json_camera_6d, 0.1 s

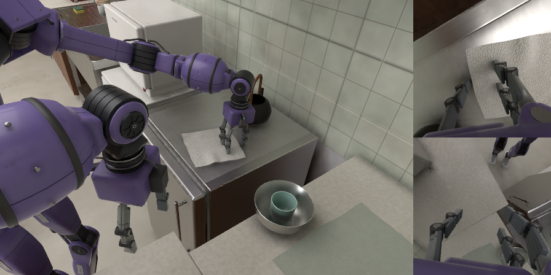R -126 162 560, 0 78 62, 21 -61 76, 88. L 103 19 1101, -5 79 62, -95 15 -27, 58. Camera 728, 0 -78 -63
{"right": {"position": [-0.126, 0.162, 0.560], "rotation": [-0.978, -0.132, 0.160, 0.207, -0.610, 0.764], "gripper": 0.088}, "left": {"position": [0.103, 0.019, 1.101], "rotation": [0.306, 0.598, -0.740, -0.951, 0.151, -0.271], "gripper": 0.058}}

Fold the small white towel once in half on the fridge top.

{"right": {"position": [-0.126, 0.162, 0.559], "rotation": [-0.978, -0.132, 0.160, 0.207, -0.610, 0.765], "gripper": 0.088}, "left": {"position": [0.103, 0.022, 1.103], "rotation": [0.306, 0.598, -0.740, -0.951, 0.153, -0.270], "gripper": 0.058}}
